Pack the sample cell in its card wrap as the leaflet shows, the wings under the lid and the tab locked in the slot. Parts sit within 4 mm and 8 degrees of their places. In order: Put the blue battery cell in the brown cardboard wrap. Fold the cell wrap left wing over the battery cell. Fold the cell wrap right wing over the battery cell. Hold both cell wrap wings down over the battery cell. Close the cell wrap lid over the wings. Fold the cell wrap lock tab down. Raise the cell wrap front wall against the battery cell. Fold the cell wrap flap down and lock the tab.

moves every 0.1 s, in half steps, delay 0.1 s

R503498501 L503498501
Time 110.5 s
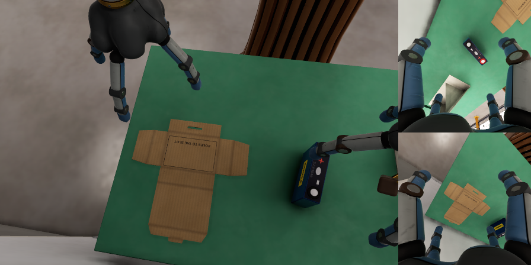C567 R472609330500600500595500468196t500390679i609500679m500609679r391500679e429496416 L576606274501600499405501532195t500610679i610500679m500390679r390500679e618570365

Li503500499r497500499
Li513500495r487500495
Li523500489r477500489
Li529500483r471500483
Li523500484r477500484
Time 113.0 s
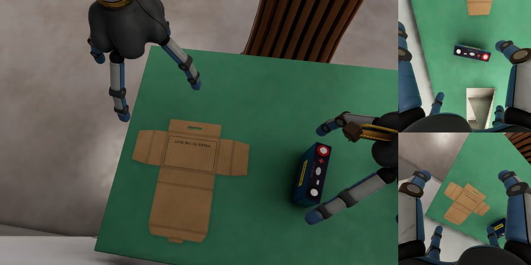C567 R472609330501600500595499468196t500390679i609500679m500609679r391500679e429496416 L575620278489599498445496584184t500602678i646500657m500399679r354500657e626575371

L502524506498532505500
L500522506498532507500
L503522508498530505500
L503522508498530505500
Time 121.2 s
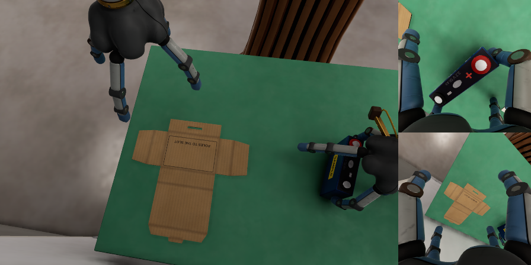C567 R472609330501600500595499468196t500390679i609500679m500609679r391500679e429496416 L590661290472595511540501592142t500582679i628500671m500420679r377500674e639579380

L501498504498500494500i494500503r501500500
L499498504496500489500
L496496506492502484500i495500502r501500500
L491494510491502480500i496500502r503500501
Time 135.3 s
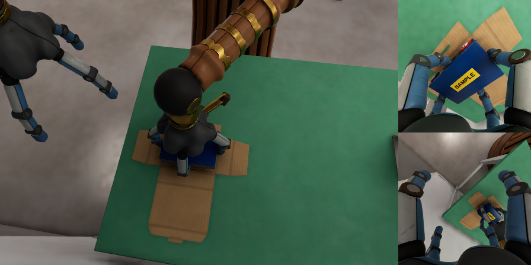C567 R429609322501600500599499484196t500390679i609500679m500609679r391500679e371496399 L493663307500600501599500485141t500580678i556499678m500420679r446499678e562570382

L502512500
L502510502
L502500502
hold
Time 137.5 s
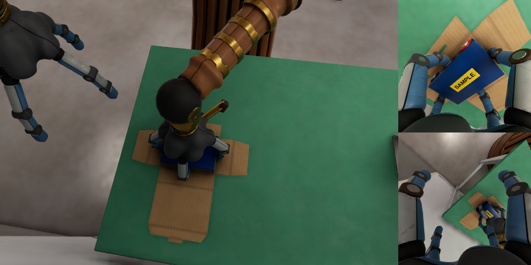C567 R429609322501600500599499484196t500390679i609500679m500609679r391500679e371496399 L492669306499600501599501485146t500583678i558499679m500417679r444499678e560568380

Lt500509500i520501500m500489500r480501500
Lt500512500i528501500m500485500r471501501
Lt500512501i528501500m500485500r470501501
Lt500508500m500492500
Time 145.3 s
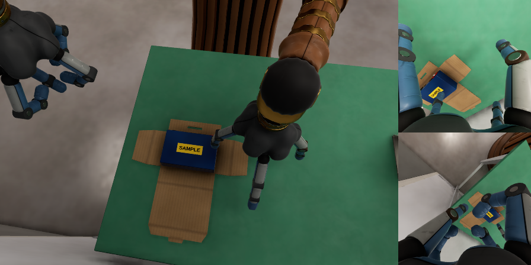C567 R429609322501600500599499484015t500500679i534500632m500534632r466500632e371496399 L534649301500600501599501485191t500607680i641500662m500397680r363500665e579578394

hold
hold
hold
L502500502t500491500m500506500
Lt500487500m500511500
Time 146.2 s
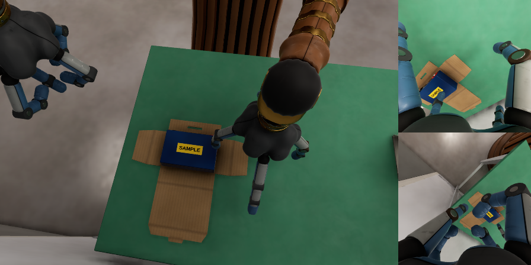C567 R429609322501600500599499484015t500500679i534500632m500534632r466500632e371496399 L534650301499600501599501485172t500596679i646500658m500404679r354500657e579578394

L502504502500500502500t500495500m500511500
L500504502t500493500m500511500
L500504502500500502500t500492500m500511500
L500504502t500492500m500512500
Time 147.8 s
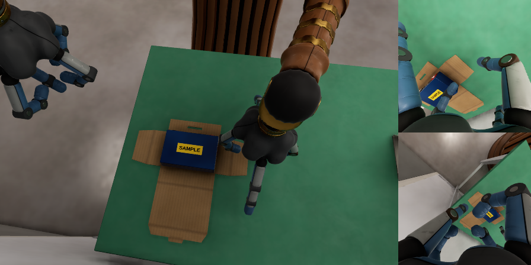C567 R429609322501600500599499484015t500500679i534500632m500534632r466500632e371496399 L533656301494600502599506485069t500551679i646500658m500463668r354500657e580578395

L501506504t500490490m500503498
L502506502498500502500t500490488
L502506500498500502500t500493496i499500501m500503497r501500501
L500506502t500498501i493500506m500506497r507500506
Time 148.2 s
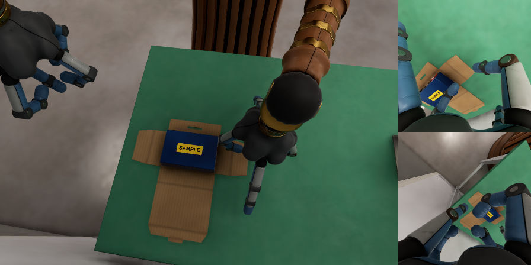C567 R429609322501600500599499484015t500500679i534500632m500534632r466500632e371496399 L533657301492600502599508485050t500537668i646500658m500467663r354500657e580578395

L500504502500500502500t500502501i501500500m500501500r500501500
L500506502501500504500t500499495m500499501r498500499
L502506502t500498496m500498501
L502506502500500502500i498500501m500503499r502500502
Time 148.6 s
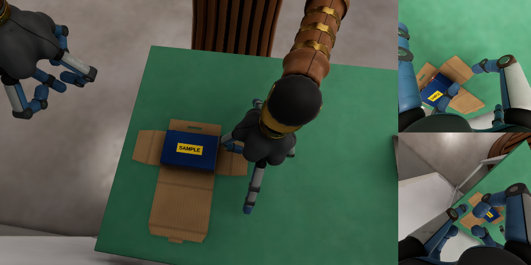C567 R428609322501600500599499484015t500500679i534500632m500534632r466500632e371496399 L532659301490600503598510485045t500535666i644500659m500470662r355500658e580578395

L500506502500500502500t500501500i501500500m500499500r501500500
L500506502t500500499i501500500m500501500
L500506502498500502500t500499499m500498501r497500497
L500506502499500504500r497500497
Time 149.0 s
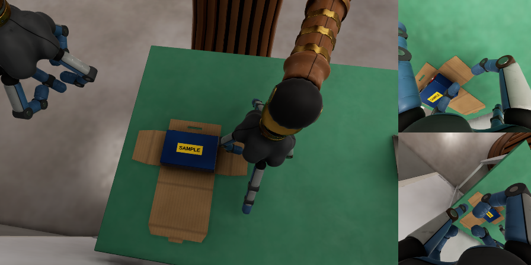C567 R429609322501600500599499484015t500500679i534500632m500534632r466500632e371496399 L532661301489599503598511485044t500534663i646500657m500470662r358500661e580578395

L502506502r497500497
L502504502500500502500t500499500i502500498r497500497
L500506502500500502500r497500497
L500506502500500502500r497500497
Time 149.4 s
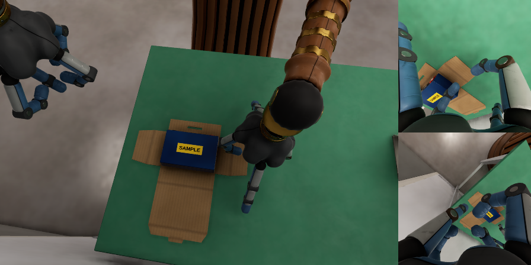C567 R429609322501600500599499484015t500500679i534500632m500534632r466500632e371496399 L532662301487599503598513485044t500532663i644500659m500469663r360500663e580578395

L500504502500500502500r497500497
L500504502500500502500r497500497
L500504502500500502500
L500504502500500502500r495500496
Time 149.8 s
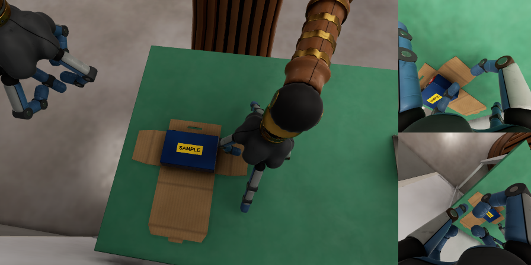C567 R429609322501600500599499484015t500500679i534500632m500534632r466500632e371496399 L531664301486599503598514485043t500532663i644500659m500469663r362500665e580578395

L500504502500500502500
L500504502r495500496
L500504502498500502500r495500496
L500504502r496500496
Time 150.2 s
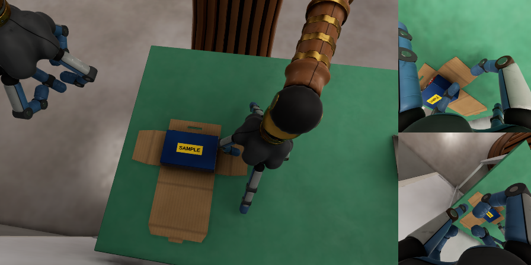C567 R429609322501600500599499484015t500500679i534500632m500534632r466500632e371496399 L531665301485599504598515485043t500532663i644500659m500469663r358500662e580578394

L502502502500500502500
L502502502r496500496
L500502502500500502500
L500502502
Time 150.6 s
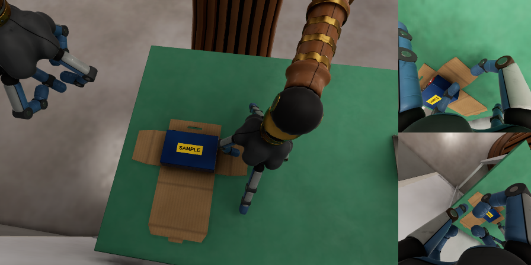C567 R429609322501600500599499484015t500500679i534500632m500534632r466500632e371496399 L531666301484599504597517485043t500532663i644500659m500469663r358500661e580578394

L500502502500500502500
L500502502
hold
hold
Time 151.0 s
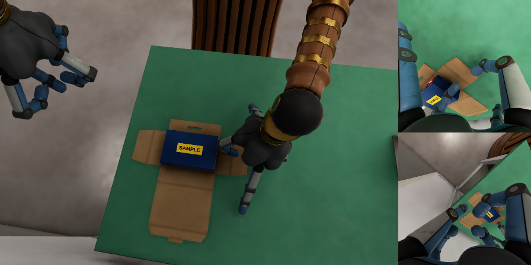C567 R429609322501600500599499484015t500500679i534500632m500534632r466500632e371496399 L530667301483598504597518485043t500532663i644500659m500469663r358500661e580578394

hold
L503504504
L501508504500500498500
L498510502499500496500
L496510501497500494500
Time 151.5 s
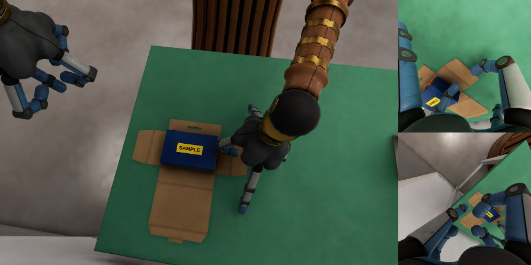C567 R429609322501600500599499484015t500500679i534500632m500534632r466500632e371496399 L530668302484599504597517485043t500532663i644500659m500469663r358500661e580578394

L496512503497500494500
L497514505499500494500
L496514503
L496512501499500496500
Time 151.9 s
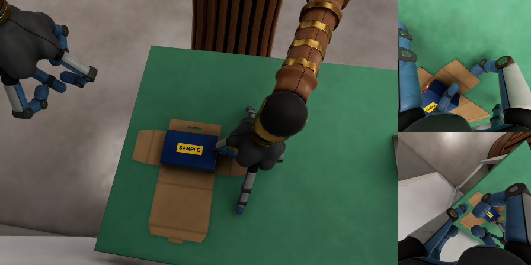C567 R428609322501600500599499484015t500500679i534500632m500534632r466500632e371496399 L529671302488599503598512485043t500532663i644500659m500469663r358500661e579577393

L498510502499500496500
L498506502499500496500
L500504502
hold
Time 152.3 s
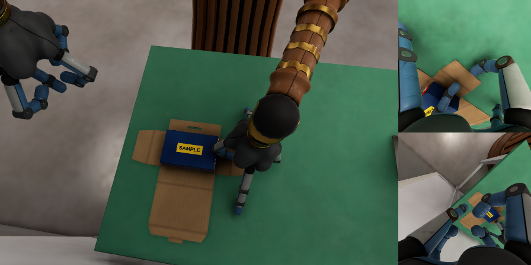C567 R429609322501600500599499484015t500500679i534500632m500534632r466500632e371496399 L528673302490600503598510485042t500532663i644500659m500470662r358500661e578577391

Lm500498501
Lm500497501
hold
L501502504
L501504504m500496501
L500506502
L500506502m500495502
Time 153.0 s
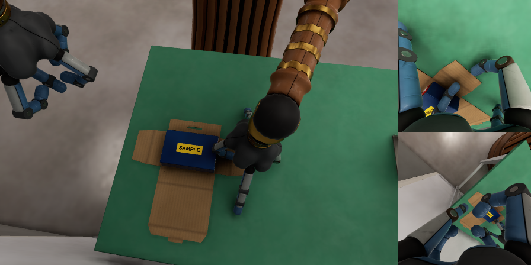C567 R429609322501600500599499484015t500500679i534500632m500534632r466500632e371496399 L528674302490599503598511485042t500532663i644500659m500470662r358500661e578577391

hold
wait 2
L497504505
Lm499495502
L495502505
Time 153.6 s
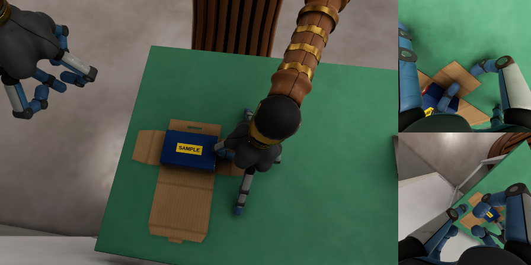C567 R429609322501600500599499484015t500500679i534500632m500534632r466500632e371496399 L528674302489599503598511485043t500532663i644500659m500469662r358500661e578577391

L492502503m500495503
L492502503m500495503
L492502503
L493502505
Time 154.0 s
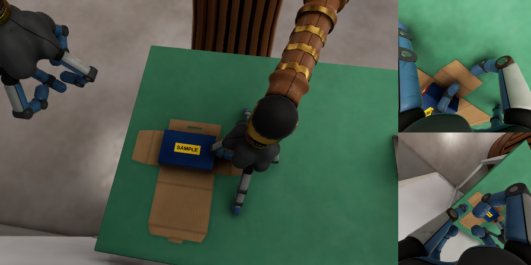C567 R429609322501600500599499484015t500500679i534500632m500534632r466500632e371496399 L527674302489599503598511485044t500532663i644500659m500468664r358500661e578576391

L493502505
L495502505m500496501
L495502505
L495502505
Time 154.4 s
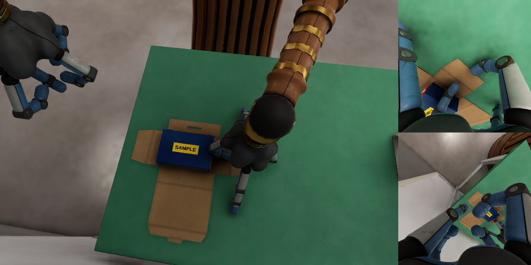C567 R429609322501600500599499484015t500500679i534500632m500534632r466500632e371496399 L526674302489599503598511485044t500532663i644500659m500468664r358500661e577576391

L495502505m500496501
L495502505
hold
hold
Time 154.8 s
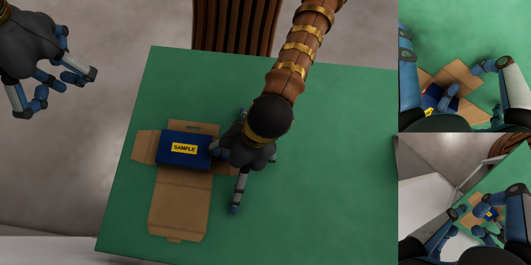C567 R429609322501600500599499484015t500500679i534500632m500534632r466500632e371496399 L525674302490599503598511485044t500532663i644500659m500468663r358500661e577576391

hold
L502502502t500499500i502500498m501500500r497500497
L506502501499500496500t500497499i499500500m500504498r499500499
L508502501t500496498i496500504m500506497r503500502
L508500501499500496500i494500505m500504498r504500504
L510498500t500498499i495500504m500503499r504500503
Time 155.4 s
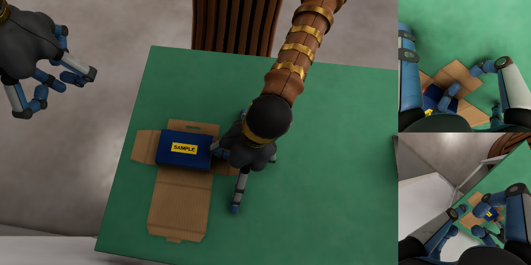C567 R428609322501600500599499484015t500500679i534500632m500534632r466500632e371496399 L526675302491600503598509485037t500528662i640500663m500472661r362500664e577576391

L511500502t500499500i496500503r503500502
L511500502t500499500i497500502m500502499r504500503
L510500500500498498500t500499500i497500502r506501504
L508502501t500498500i495500503m500502500r507501504
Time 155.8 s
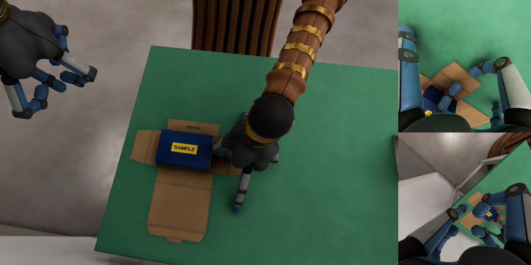C567 R428609322501600500599499484015t500500679i534500632m500534632r466500632e371496399 L528674302492600502599508485033t500527661i636500666m500474660r364499666e577576391

L504504501500500500500i493500504r506501504
Li493500505r508501505
L504506501t500499500i492501505m500502500
Lt500499500
Lt500498500r508501505
Lm500502500r508501505
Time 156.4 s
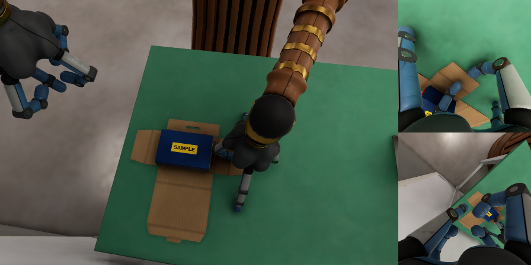C567 R429609322501600500599499484015t500500679i534500632m500534632r466500632e371496399 L528675302492600502599508486028t500524661i635499666m500477660r366499667e578576391

hold
Lt500499500
R502498502 Lt500498500m500502500r508501505
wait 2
L505504503500500502500t500499500m500502500
L505502503501500504500t500499500
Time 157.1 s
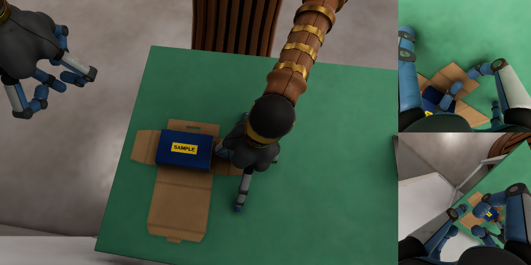C567 R428609322501600500599499484015t500500679i534500632m500534632r466500632e371496399 L528674301492600502599508485022t500521661i635499666m500480660r366499667e578576391

L503502504501500506500t500498500i492501505r508501505
L503500504501500508500i492501505m500501499r508501505
L503500504501500508500t500502502i511501492m500497502r485501488
L500502502501500506500i513501490r483501486
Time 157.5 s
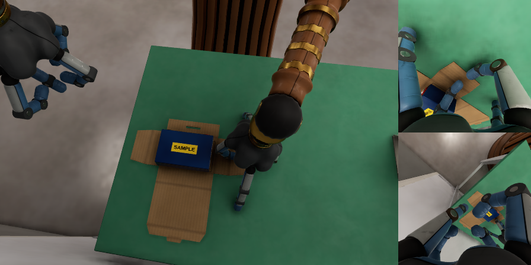C567 R429609322501600500599499484015t500500679i534500632m500534632r466500632e371496399 L528674302488599502598513486019t500519661i633500667m500481660r368499668e578577392

L500502502i513500490r483501485
L502498502m500499501r495500496
Li502500498r501500501
Lt500501501
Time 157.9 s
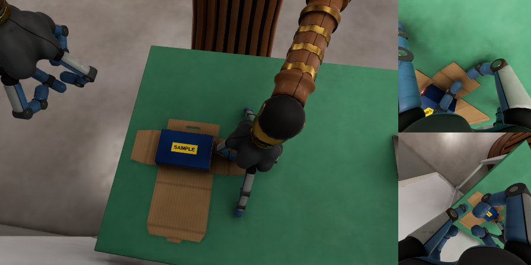C567 R428609322501600500599499484015t500500679i534500632m500534632r466500632e371496399 L528674302486599503598514486023t500521662i647500657m500478662r351500654e579577392

Li499500500
L502500502
L502502502t500501501
hold
L502504502t500502502i500500501
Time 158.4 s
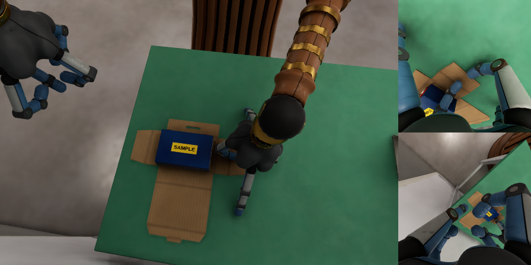C567 R428609322501600500599499484015t500500679i534500632m500534632r466500632e371496399 L528675302486599503598514486023t500521662i645500657m500478663r354500657e579577392

hold
Li500500501
Lt500503503
hold
